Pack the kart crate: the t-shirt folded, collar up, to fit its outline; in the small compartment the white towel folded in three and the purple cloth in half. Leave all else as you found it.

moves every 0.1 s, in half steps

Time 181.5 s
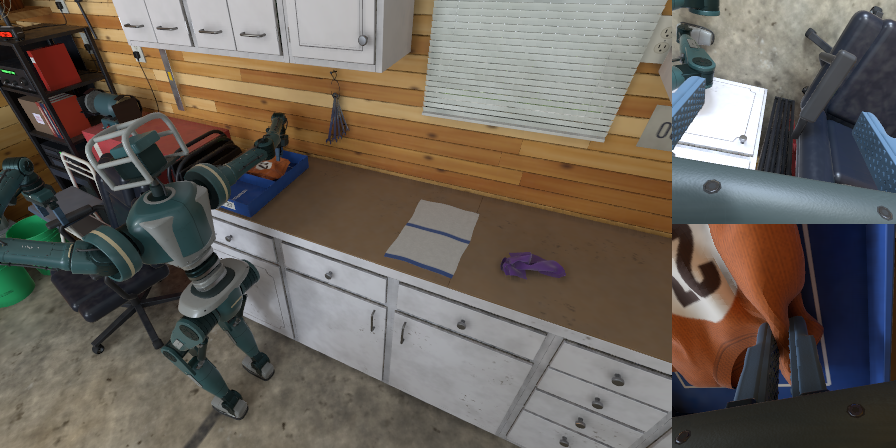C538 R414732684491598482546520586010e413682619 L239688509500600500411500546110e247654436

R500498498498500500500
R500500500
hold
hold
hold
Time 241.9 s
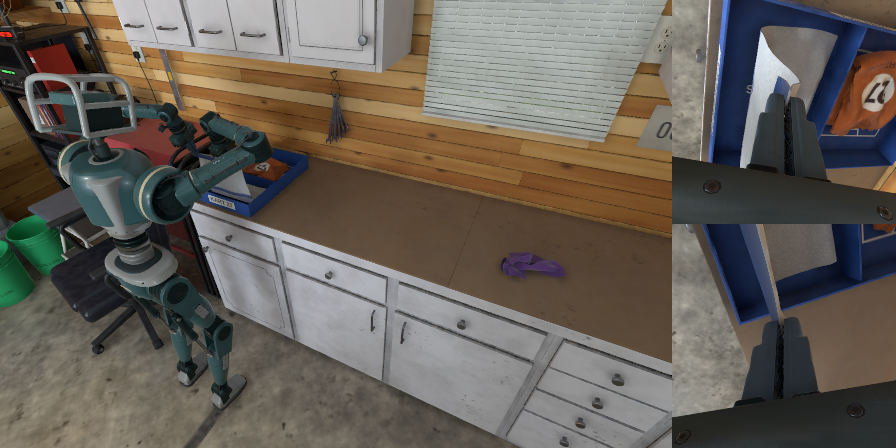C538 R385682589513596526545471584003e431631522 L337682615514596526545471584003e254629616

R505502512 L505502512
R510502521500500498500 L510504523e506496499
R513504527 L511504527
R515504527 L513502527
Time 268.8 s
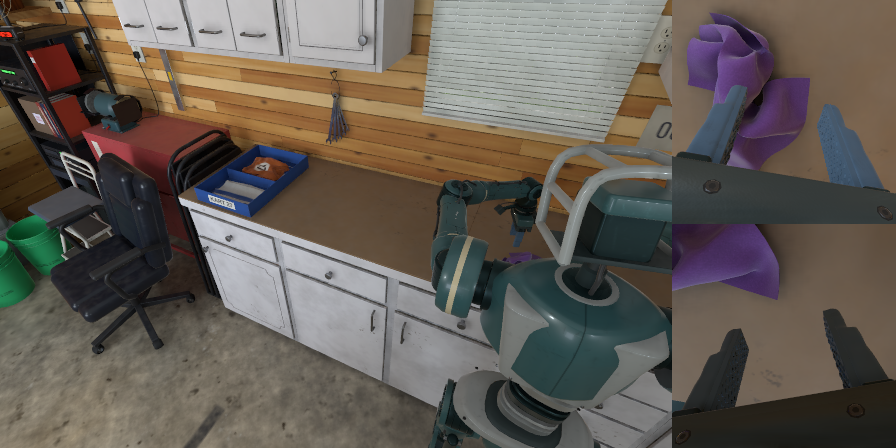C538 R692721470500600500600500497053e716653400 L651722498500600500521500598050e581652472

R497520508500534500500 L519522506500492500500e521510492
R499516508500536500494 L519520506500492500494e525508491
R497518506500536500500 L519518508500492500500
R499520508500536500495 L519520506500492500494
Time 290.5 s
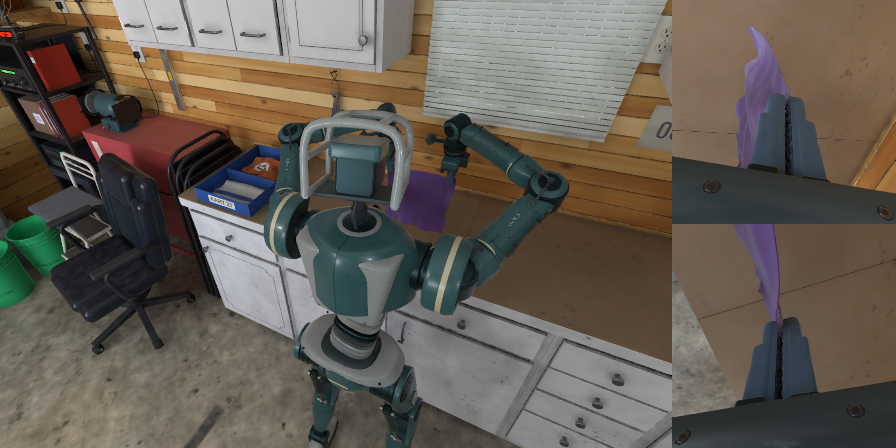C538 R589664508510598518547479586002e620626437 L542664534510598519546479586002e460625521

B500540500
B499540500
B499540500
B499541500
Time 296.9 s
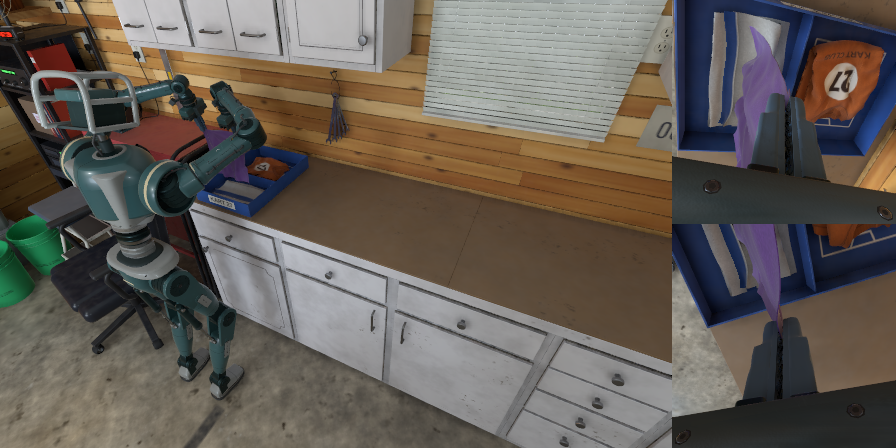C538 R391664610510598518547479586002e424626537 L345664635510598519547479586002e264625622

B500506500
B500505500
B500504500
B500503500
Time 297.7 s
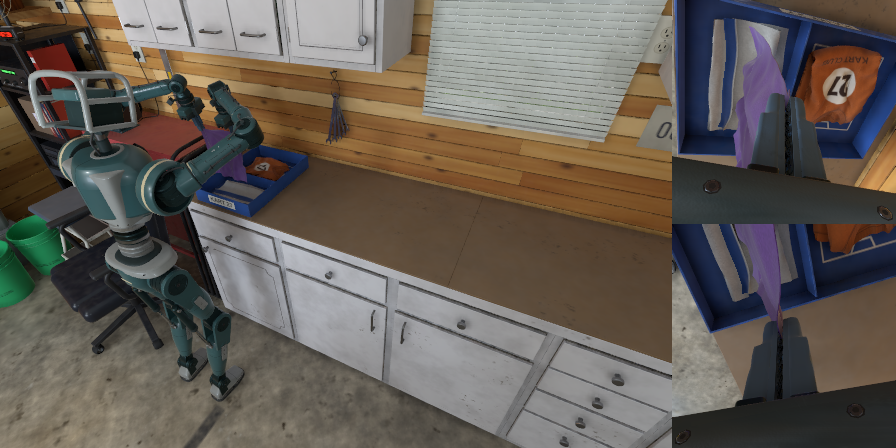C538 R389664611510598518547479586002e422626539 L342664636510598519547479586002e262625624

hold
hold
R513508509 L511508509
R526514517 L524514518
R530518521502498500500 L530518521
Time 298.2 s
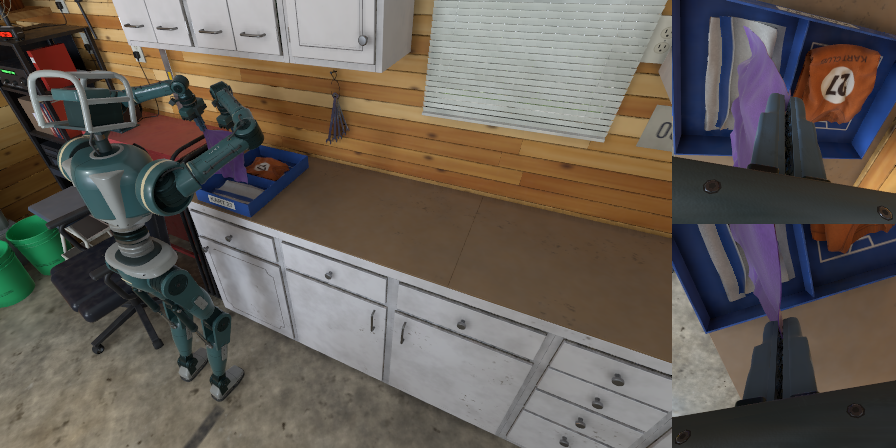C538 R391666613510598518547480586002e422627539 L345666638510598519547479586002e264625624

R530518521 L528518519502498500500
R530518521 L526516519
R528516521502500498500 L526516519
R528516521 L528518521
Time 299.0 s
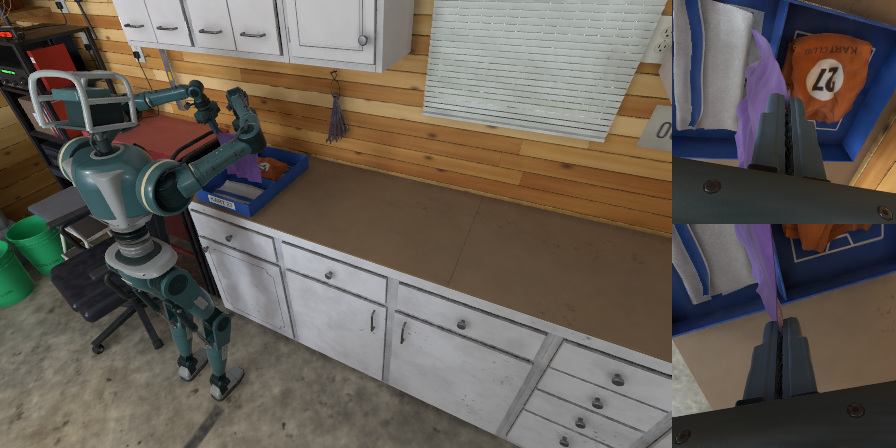C538 R402674621510597520546477586002e422633541 L355674646511597520546478586002e275630624

R508522515 L508522515502500500500
R508522515 L508522515502500500500
R507524513502500500500 L507524513
R505524508e502504500 L505524508502498500500e500506500
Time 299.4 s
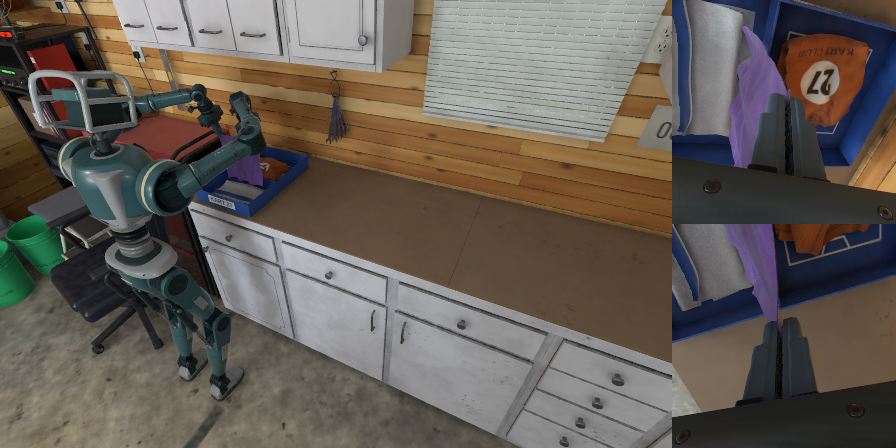C538 R404679624511597521546476586002e422635543 L357679649511597521546477586002e276633624

R502524502 L500524502e500506502
R500524498 L500524500e496510502
R500524496 L498524498e494508503
R495520488 L493520489
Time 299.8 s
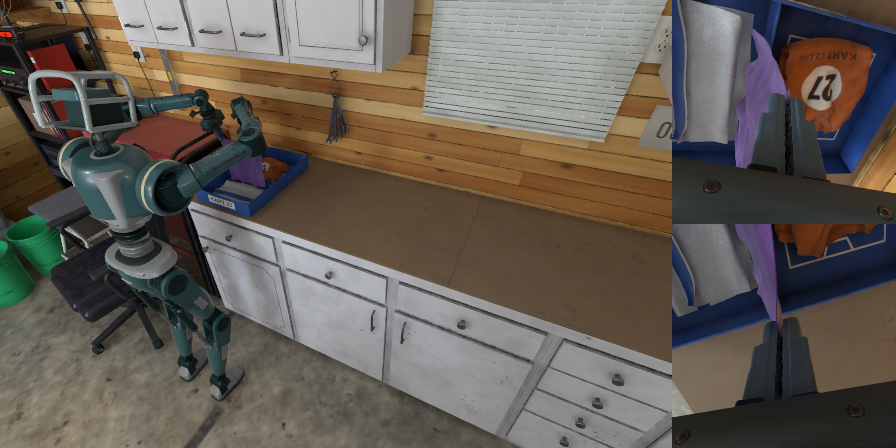C538 R404684624511597521546476586002e423637542 L357684650511597522546476586002e276634625

R490514479 L488514477
R485512473 L485512473
R485510473 L485510473
R487512473 L485510473
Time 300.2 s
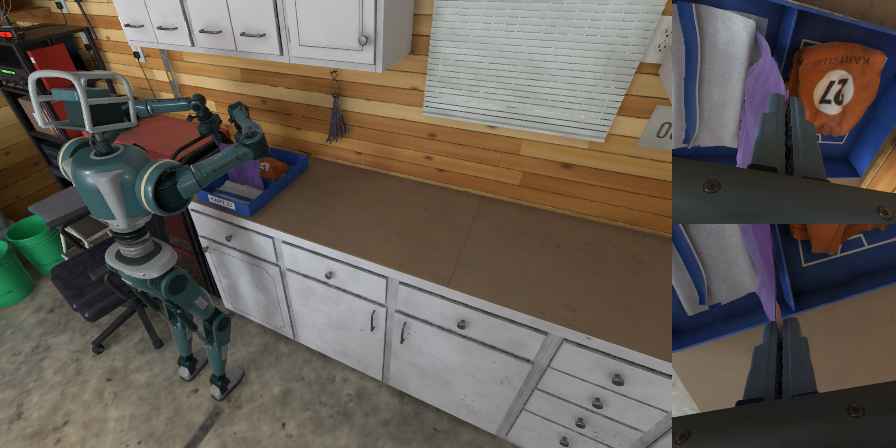C538 R401687619511597522546476586002e425638539 L354687644511597522545476586002e272635626

R487512473 L485512475
R487518473 L487518473
R487522475 L487524473
R487526475 L485526475
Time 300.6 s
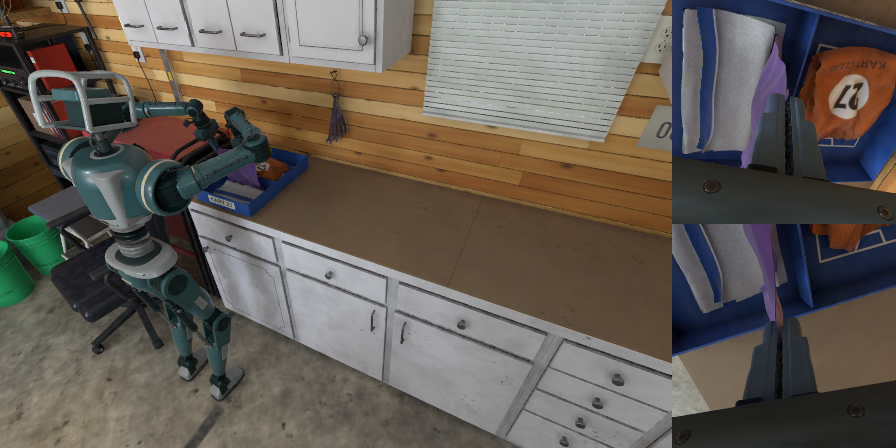C538 R398691614511597522546476586002e427639536 L351691639511597522545476586002e269636626

R485526475 L485526475
R485526473 L485526473
R487526473 L485526475e488502501
R487526475 L487526475
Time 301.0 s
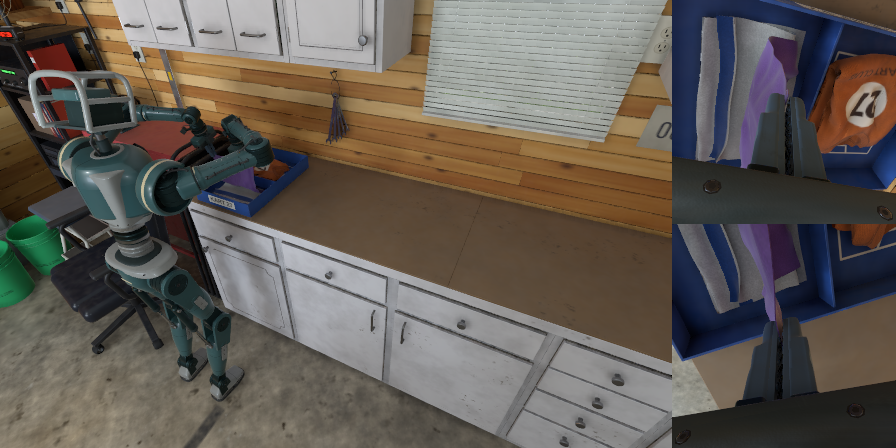C538 R395696608511597522546476586002e429642533 L348697633511597522546476586002e266638627

R487526475 L487526473
R487526473e505500489 L485526473
R487526473e505500489 L485526475
R487526475e505508491 L485526475
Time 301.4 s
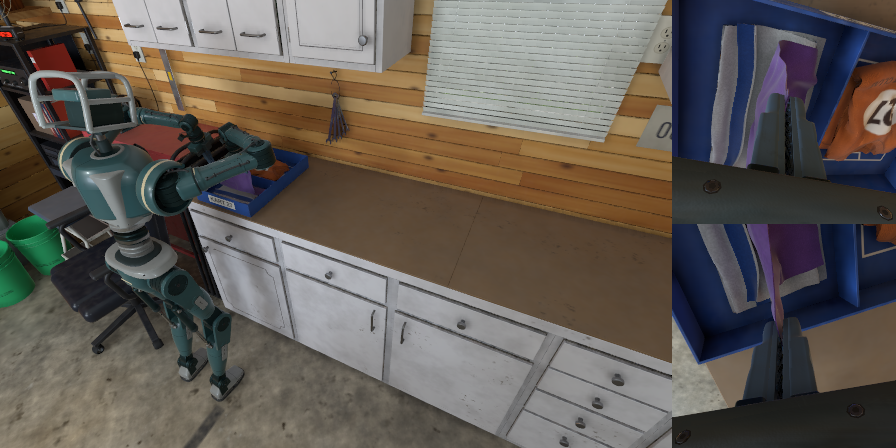C538 R392702602511597522545476586002e431643531 L345702628511597522546475586002e264640627

R487528475 L487526473
R487526475 L487526475
R485526473500500498500 L485526475
R485526473 L485526475
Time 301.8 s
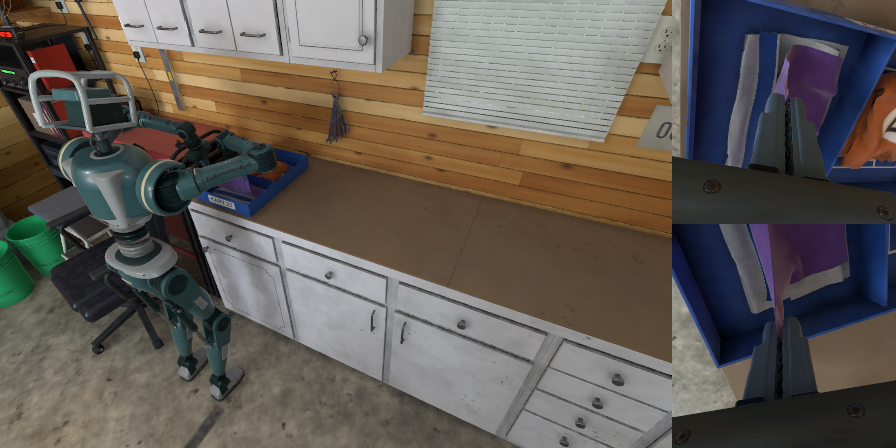C538 R389708597511597522545476586002e432645529 L342708622511597522546475586002e263642628

R487526475 L485526473
R487526475 L487526475
R487524475 L488524477
R492514485 L490516485
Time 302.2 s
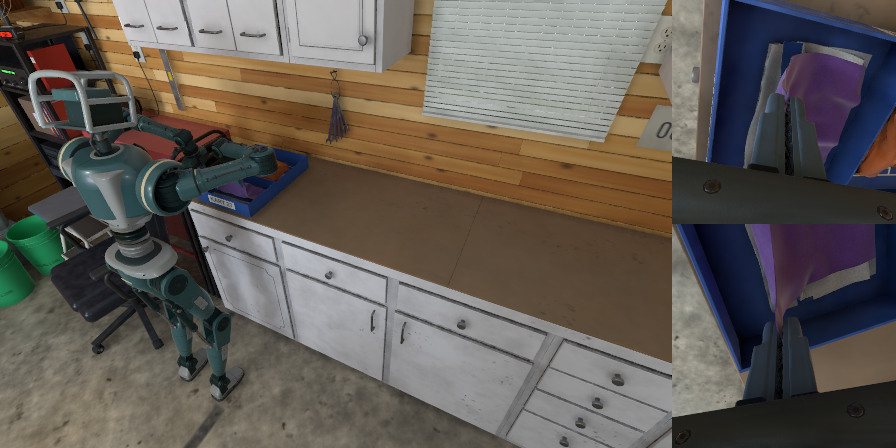C538 R386713591512597522545476586002e433648528 L339713617512597522546475585002e262645628

hold
hold
hold
R505502512496500502500 L505500514496500502500
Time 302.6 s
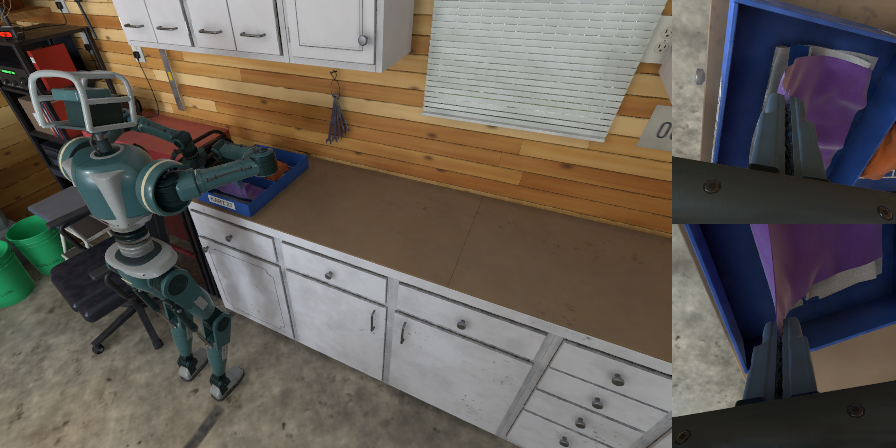C538 R386714591511597521545476586002e433648528 L339714616511597521546476586002e262645628

R511504525492500505500 L511502525492500505500
R513506531492500505500 L513506529490500505500
R513506529492500505500 L513506529492500505500
R510506523492500505500 L513506525492500503500
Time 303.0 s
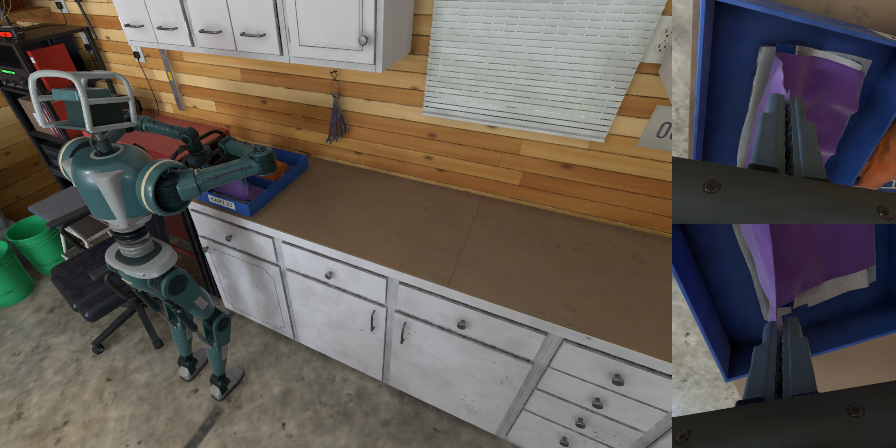C538 R389715597507599515546483587002e431649531 L341715622508599515546483587002e264646628

R508508519492500503500 L510508521492500503500
R510510519494500503500 L510508519494500503500e512498499
R510508521494500503500 L510508519494500503500
R510508519494500505500 L510508519494500503500
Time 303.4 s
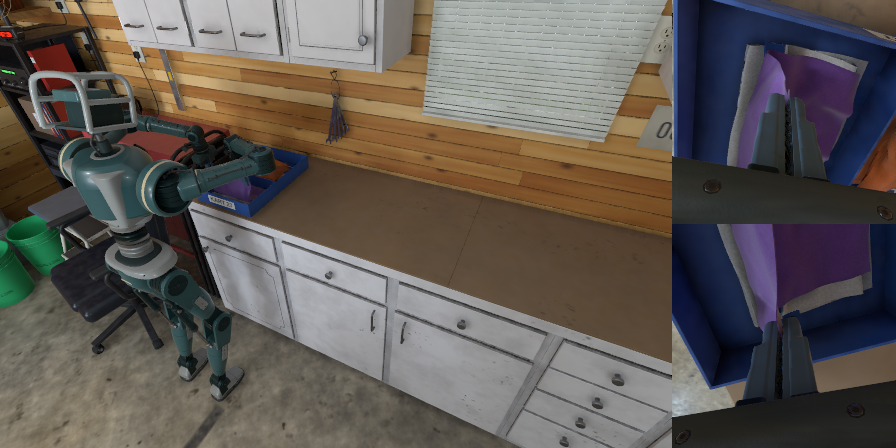C538 R391717601505599510547489588002e429651534 L344717626505599510547489588002e266647628

R510510519494500505500e491500515 L510510519492500505500
R510514519492500505500 L510514521492500505500
R512516519492500503500 L510518521492500505500
R510518519490500505500 L510520519492500505500
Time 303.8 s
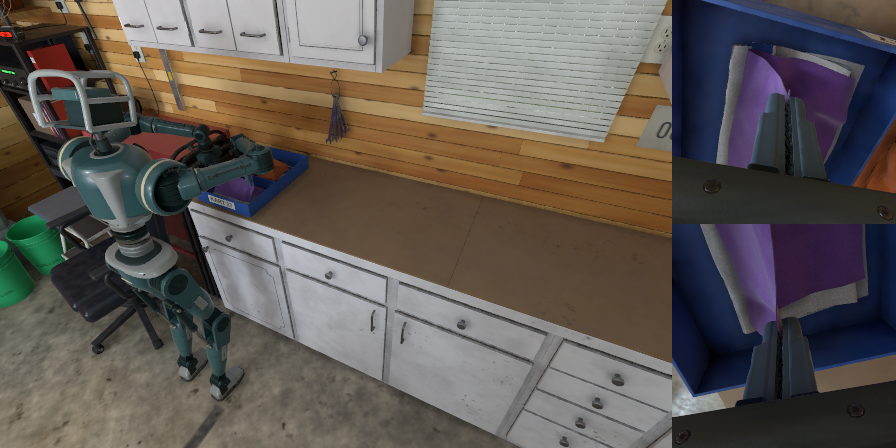C538 R393720606502600504547495588002e427652538 L346720631502600504547496588002e270649628

R510518519490500505500 L512516519490500503500
R510520519490500505500 L510518521490500503500
R510518521492500505500 L510518521492500505500
R510518521492500505500 L510518519492500505500
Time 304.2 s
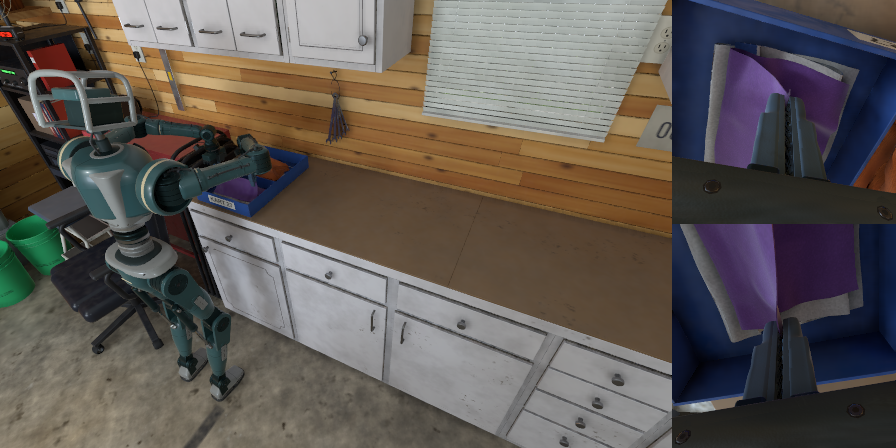C538 R395724610498600497547503588002e424655543 L348724635498600497547504588002e275653627

R512518519490500503500 L512518519490500505500
R510518517490500505500 L510520519492500505500
R508520515492500505500 L508522515492500505500
R507522513492500505500 L508522515492500505500
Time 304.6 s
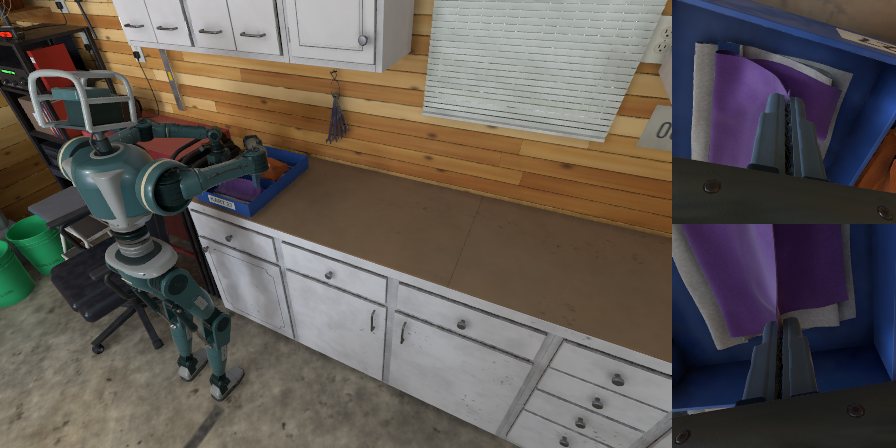C538 R397729613494599490547511588002e420658548 L350728639494599490547511588002e281657626

R507520513490500505500 L508520515490500505500
R508520515490500505500 L508520515490500505500
R508520515490500503500 L508522515492500505500
R507520513492500503500 L507522513492500505500
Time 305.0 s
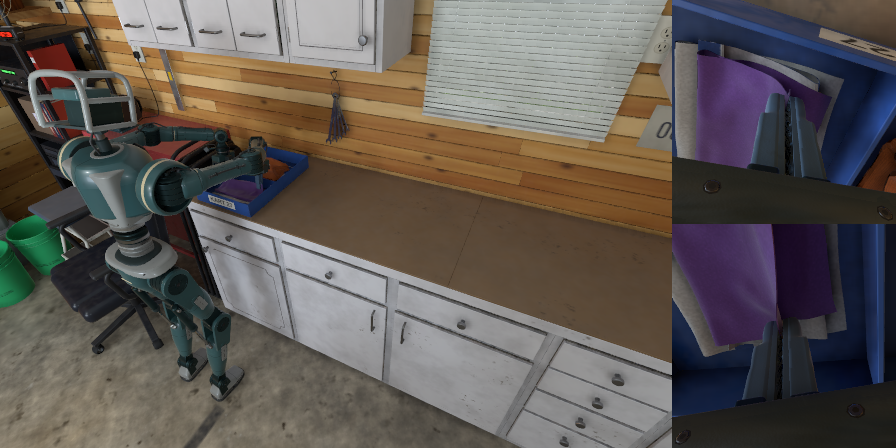C538 R399733617491598483547519586002e414662553 L352733642490598483546519587002e288661623

R505520512492500505500 L505520514492500503500
R503512508 L503512508
L500504502498500500500
L500500500
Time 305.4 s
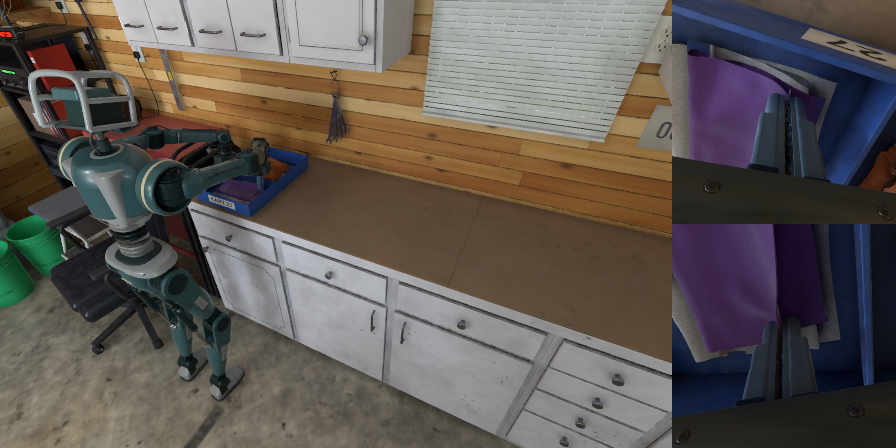C538 R400735618489598481546522586002e410664556 L352735643490597480546523586002e293664621

hold
R502500500
R502500500498500500500
R502502504 L502502504
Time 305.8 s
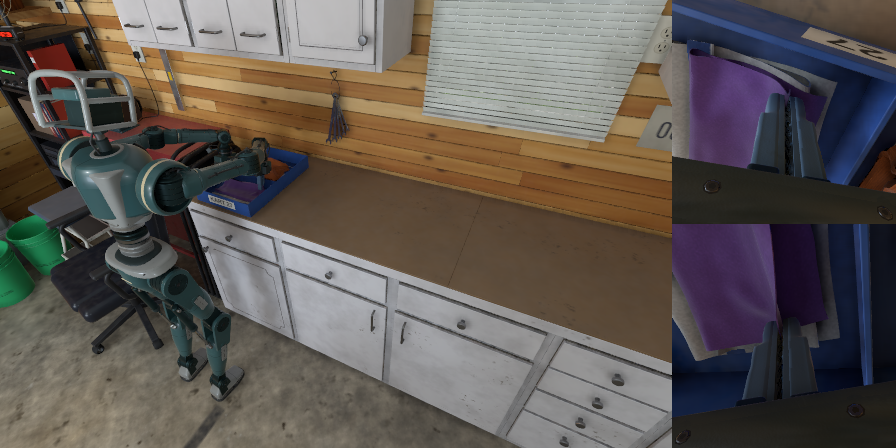C538 R400735618489597480546523586002e410664556 L353735643490597480546523586002e293664620

R503504506498500500514 L505502506500500502513
L502502504
R500498502500500500519 L500498502500500500521
R500494502 L500494502
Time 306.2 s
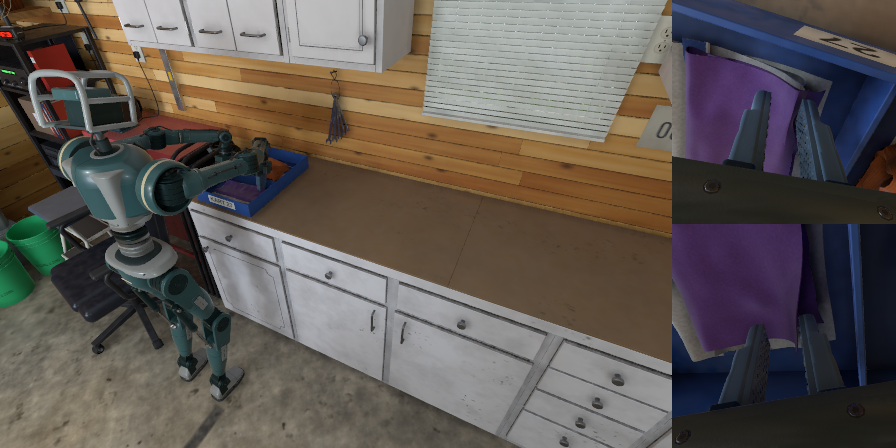C538 R400735619489597480546523586025e408664557 L353735644489597480546523586024e295664620

R500488502500500500503 L502488502502500500506
R503480506502500500500 L505480506
R505472508504500498503 L505472508504500498503
R505468508506500497500 L505468506506500497500
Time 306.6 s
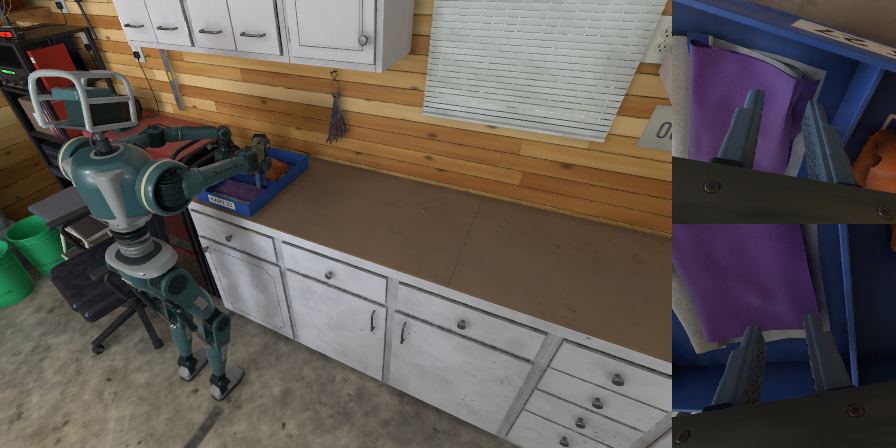C538 R401731620490598481546521586030e409662557 L354730645490598482546520586030e294662620

R502468504506500497503e515476490 L500470504506500497503
R502472502506500497500e515476490 L500472502506500497500
R502472502506500495511 L500470502506500495511
R501470492506500497500 L492468497506500495500e469472515
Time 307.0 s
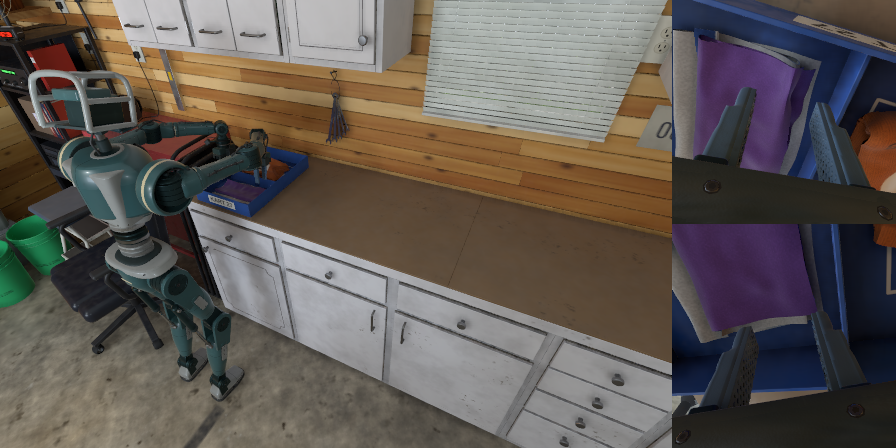C538 R401724621493599486547516587044e412658555 L354724646493599487546515587044e290658622

R502466484506500497514 L483466494506500497514
R506464477508500497500 L479464492506500497500
R506464477508500495514 L481464490506500495514
R506466477506500495500 L479466492508500495500
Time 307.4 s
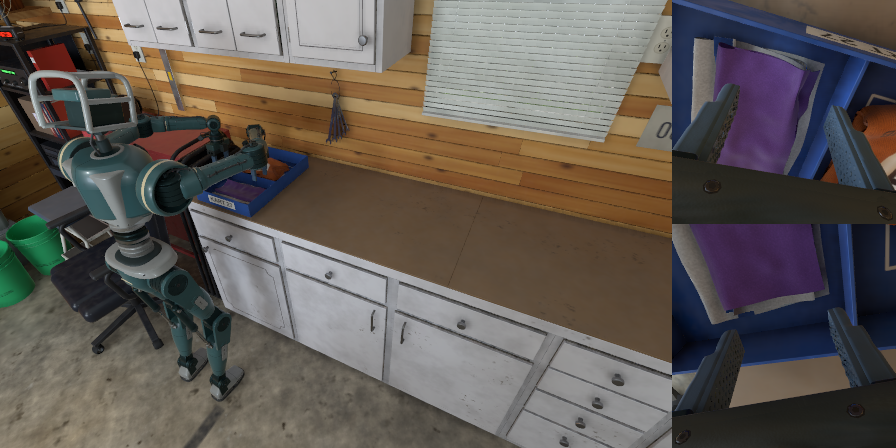C538 R402717616496600491547510588066e419653549 L350716644496600492547509588066e282652626

R504466479506500497517 L479466492506500497517
R506462479506500497500 L479460492506500497500
R508456479506500497521e519470474 L479456492506500497520
R506454479504500498500 L479454492506500497500
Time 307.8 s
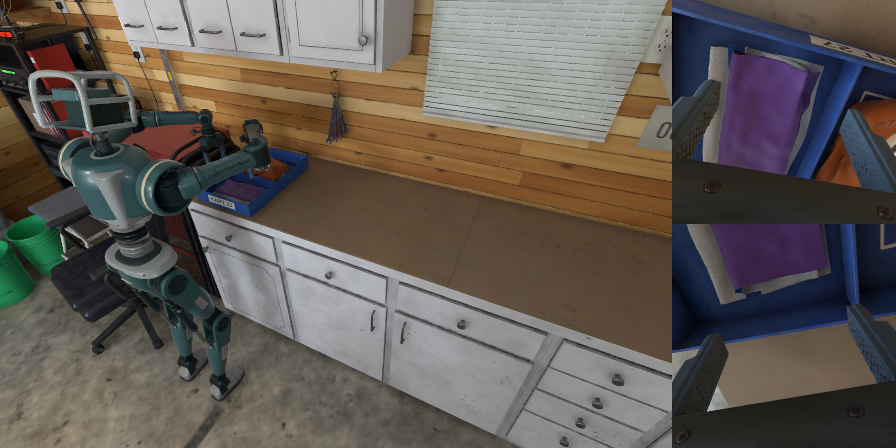C538 R404708611498600496547504588094e424648542 L345708642498600497547504588094e273647627

R506454479504498498520 L479454492504500498520
R506454479504500498500 L481454494504500498500e474472501
R506458481504500498500 L481458496504500498500e474470499
R505474489 L487474495
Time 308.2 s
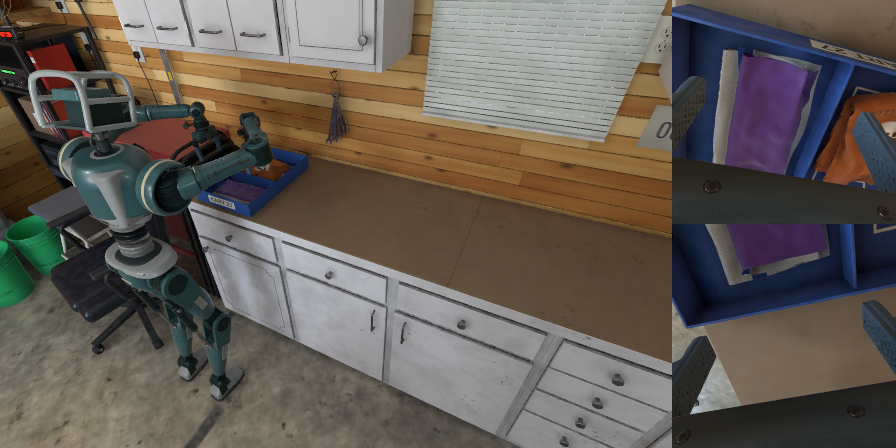C538 R405698607500600499547501588110e427643537 L341698641500600500547500588110e267641627

R502492496
R500500500500500500500
hold
R500500500
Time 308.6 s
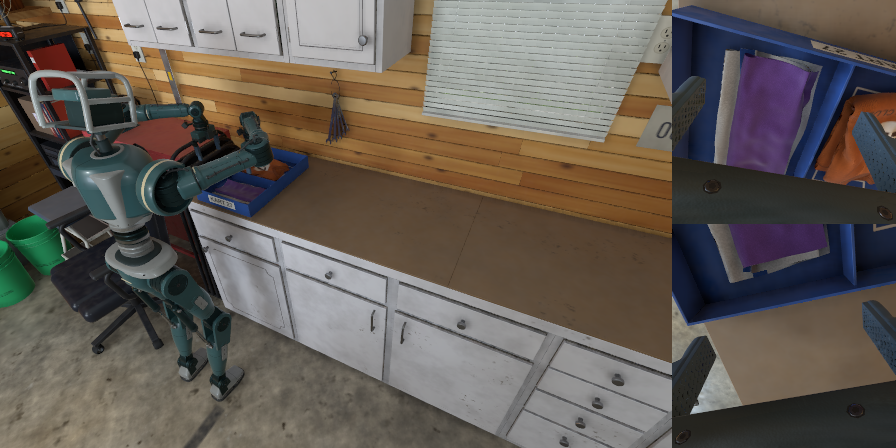C538 R405698607500600499547501588110e428643536 L341698641500600500547500588110e266640627

R498498496 L498496496502502500500
R488486479504500498500 L484486482506500497500
R480472460510500495500 L470472465508500495500
R473464449512500495500 L461464454510500495500
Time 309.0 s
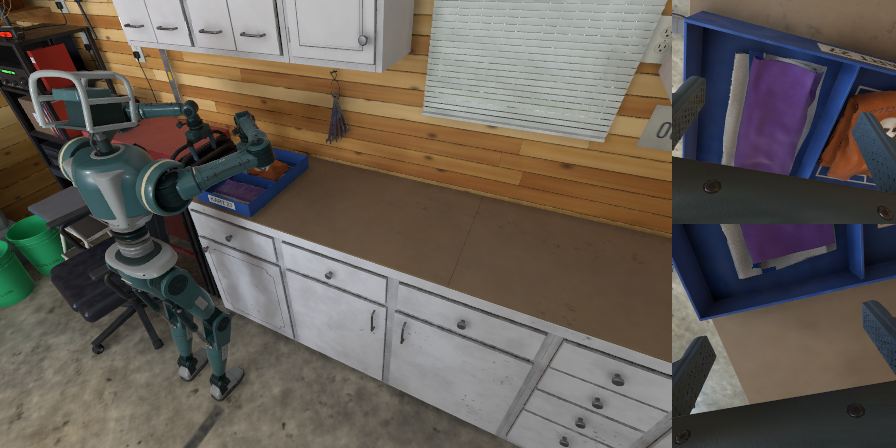C538 R402694601502600504547496588110e430641532 L337694636502600504547495588110e261638627

R472464447510500495500 L461464452510500495500
R475466450510500495500e514478458 L463466454510500495500
R473466450510500495500 L463468455510500497500
R473466449510500495500 L461468454510500497500
